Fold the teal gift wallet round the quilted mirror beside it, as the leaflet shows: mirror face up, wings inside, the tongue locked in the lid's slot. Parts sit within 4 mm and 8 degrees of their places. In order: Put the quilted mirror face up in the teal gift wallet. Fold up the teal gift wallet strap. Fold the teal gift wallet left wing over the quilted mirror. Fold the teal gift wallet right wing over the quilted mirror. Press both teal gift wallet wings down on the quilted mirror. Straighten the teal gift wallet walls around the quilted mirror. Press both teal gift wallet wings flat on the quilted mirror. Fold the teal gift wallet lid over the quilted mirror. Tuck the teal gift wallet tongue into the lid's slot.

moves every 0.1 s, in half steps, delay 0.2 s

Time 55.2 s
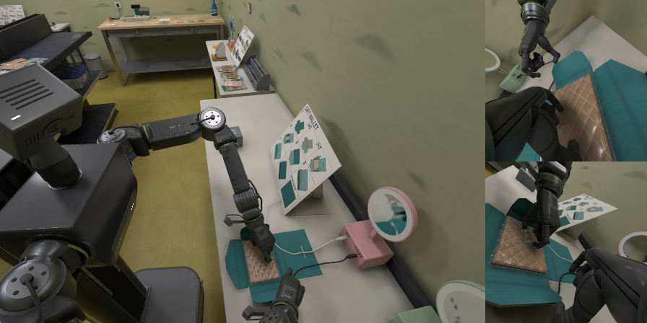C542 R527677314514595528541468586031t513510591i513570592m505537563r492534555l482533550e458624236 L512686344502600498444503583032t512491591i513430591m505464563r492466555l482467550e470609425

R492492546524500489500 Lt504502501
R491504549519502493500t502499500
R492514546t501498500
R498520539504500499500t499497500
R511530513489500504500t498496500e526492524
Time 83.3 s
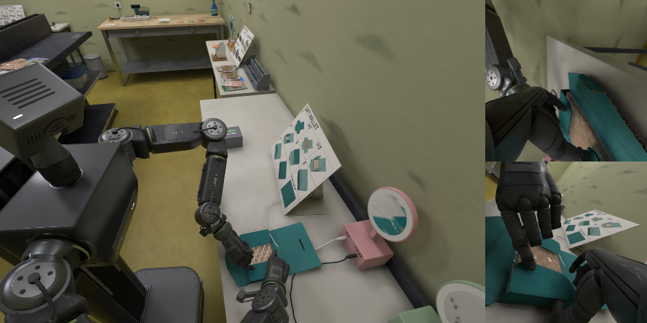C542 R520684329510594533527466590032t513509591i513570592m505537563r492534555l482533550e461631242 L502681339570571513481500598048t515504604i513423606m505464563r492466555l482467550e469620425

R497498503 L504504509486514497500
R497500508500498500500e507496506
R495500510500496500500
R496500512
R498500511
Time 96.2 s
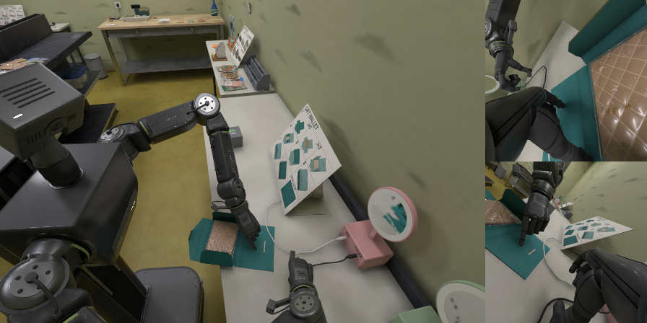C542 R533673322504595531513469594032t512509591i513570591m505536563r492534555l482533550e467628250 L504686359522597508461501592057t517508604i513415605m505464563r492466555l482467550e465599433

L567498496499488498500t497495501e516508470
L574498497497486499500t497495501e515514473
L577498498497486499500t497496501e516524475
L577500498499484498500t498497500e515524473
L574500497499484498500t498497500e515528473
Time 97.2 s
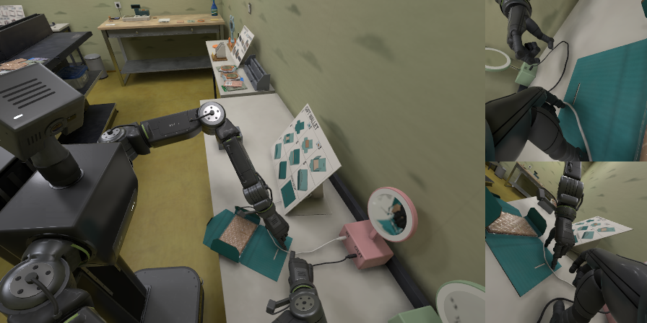C542 R533673322504595531513469594032t512509591i513570591m505536563r492534555l482533550e467628250 L529686357521597512445501584052t512504604i513415605m505464563r492466555l482467550e470603423

Lt501500500
L509498501499498498500t502499500
L500500500t501502501
Lt501503500
hold
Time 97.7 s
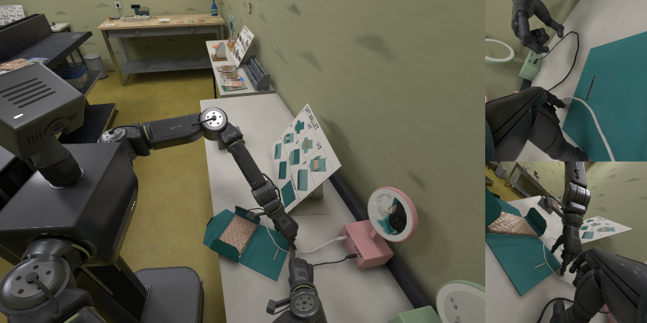C542 R533673322504595531513469594032t512509591i513570591m505536563r492534555l482533550e467628250 L536686357520597513442501581051t512503604i513415605m505464563r492466555l482467550e472606420

hold
hold
Lt501501500
L494498502
hold
hold
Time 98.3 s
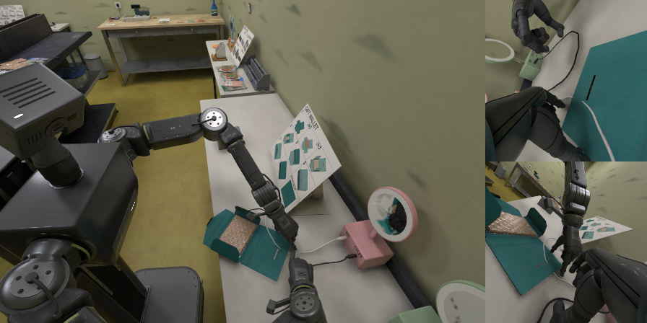C542 R533673322504595531513469594032t512509591i513570591m505536563r492534555l482533550e467628250 L536686357521597513442502581055t512507604i513415605m505464563r492466555l482467550e472606420

hold
R476500499499514498500 L500476504t500496501i500502500
R452500499499528498500 L499456513498498501500t500494501i500505501
R432500501499540498500 L488448541493490505500t500479503i500518503m500500498r500500498l500500499
R422500502502546499500 L472456571487480511500t501463499i501533499m500500497l501500498e470470565
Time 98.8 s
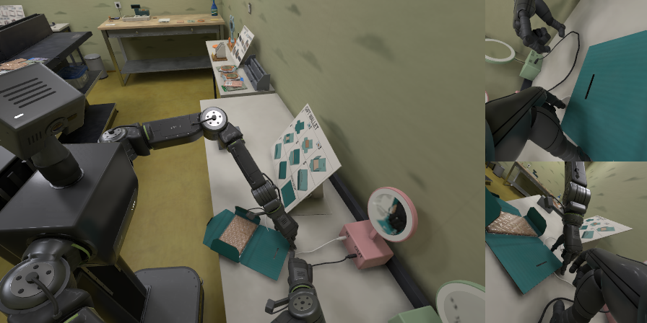C542 R531674322506595530518470594032t512509591i513570591m505536563r492534555l482533550e465628246 L536684358520597513441502581050t513504605i513420606m505464563r492466555l482467550e471605421

R422502509502548499500 L457472588482472515500t500503499i500492498m499500500r500500501l500500501
R422504515504546499500 L447484591479468519500t500509499i500489499m500500501r500500501l500500501
R424506519504542500500 L437496582479468519500t500522498i500477498m500500502
R422506520506540500500 L429504572481468518500t500500499i500501500m501500500
R425510523504540500500 L419512563481470518500t501478498i501522499m500500498r500500498l501500498
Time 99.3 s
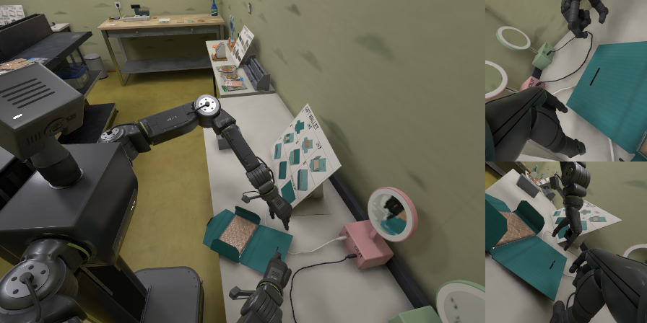C542 R517675323516595526546470584032t512509591i513570591m505536563r492534555l482533550e457619235 L528678372510599505429504570041t513497606i513423607m505464562r492466555l482467550e463601436

R431512522504544499500 L409516559479468519500t502460494i502540495m500500497
R439514526503548497500 L402520551479468519500t503467492i503533493r500500497
R442516527503550497500 L399526539478466519500t499524499i499476498m500500502r500500502l500500502e435532566
R444518532503550497500e493578526 L416524526482472515500r500500502l500500502e448528548
R445522534503550497500e503578540 L445516513t498533502i498468500e470518527
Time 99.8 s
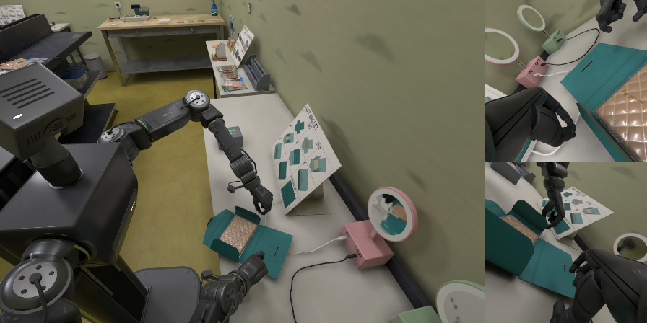C542 R505678327522595522565469569032t512509591i513570591m505536563r492534555l482533550e451629232 L513680382500600494416504555000t515465601i515456603m505464559r492466553l482467548e453604449

R449526541503550497500 Lr500500501e488510509
R456532547503550497500
R471528548501540497500 L493500494
R488520546501526497500 L490500485
R500510539 L486500480
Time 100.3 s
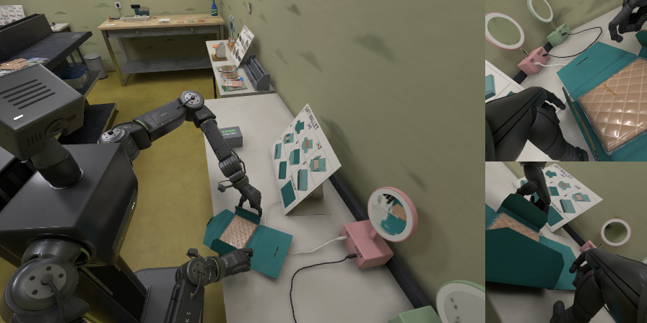C542 R495683335530594515585466541032t512509591i513570591m505536563r492534555l482533550e452649243 L505683384496599487411502546048t513502604i513419604m505464562r492467556l482467550e446608456

R507502529 L485500478
R509498522 L486498480
R507494519 L488496479t501500500
R504494516t501500500 L489496483
hold
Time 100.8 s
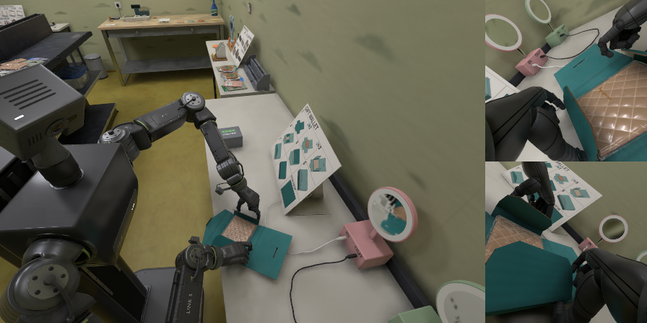C542 R496684341532594513587466536032t511509591i513570591m505536563r492534555l482533550e455653250 L502683380496599487411502546048t512502604i512419604m505464562r492467556l482467550e447609455

Lt502500500
Rt502501500
hold
Rt503501500
Lt503499500
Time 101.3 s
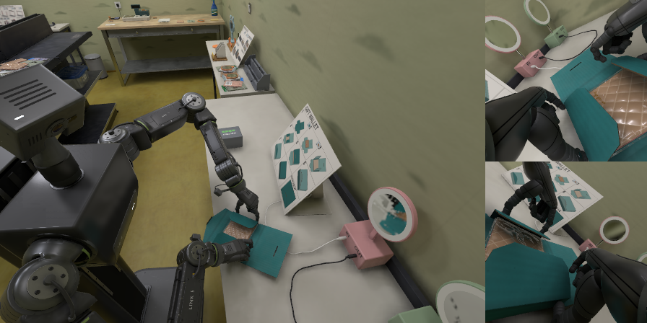C542 R496684342532594513586466537032t512508591i513570591m505536563r492534555l482533550e456653252 L502683379496599487411502546049t512503604i512419604m505464562r492467556l482467550e448609455

hold
hold
hold
R510498498500496500500 L502500499500494500500t503500500
R519498495500490500500t503501499 L506502498500488500500i501499501
